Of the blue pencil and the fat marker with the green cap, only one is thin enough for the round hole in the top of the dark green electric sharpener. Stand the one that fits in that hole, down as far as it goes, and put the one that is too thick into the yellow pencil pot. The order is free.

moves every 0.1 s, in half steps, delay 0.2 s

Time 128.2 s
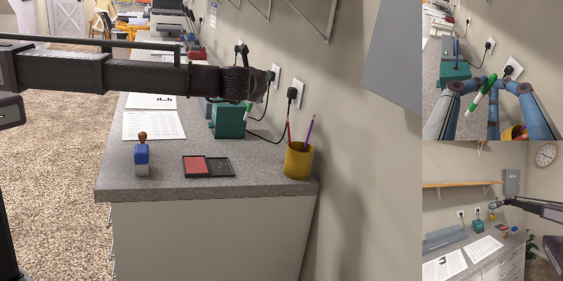C524 R546559490541517589588516456010t500482647i507507644m492507643e496549437

R587450416520516483500
R584450415518516484500
R577456419517514486500
R566462429515512489500
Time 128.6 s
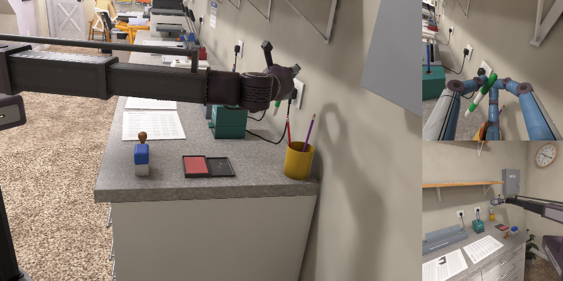C524 R560551478549504587586513451010t500482647i507507644m492507643e507549426

R550470446512510490500
R534478462
R519488479505504496500
hold
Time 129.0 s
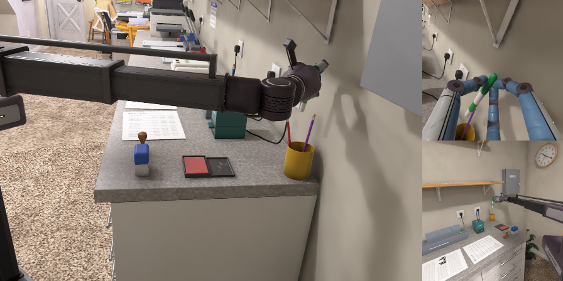C524 R572545465555493583583512446010t500482647i507507644m492507643e514549418

hold
hold
hold
R500502500
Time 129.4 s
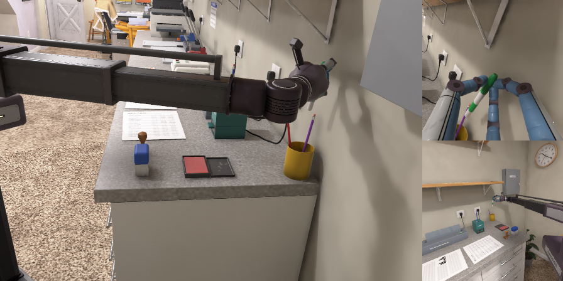C524 R573543464556492582583512445010t500482647i507507644m492507643e514549417

R500510500e500510500
R500522500e500522500
R500536500e500538500
R500548500e500546500
R500560500e500552500
R500568500e500554500
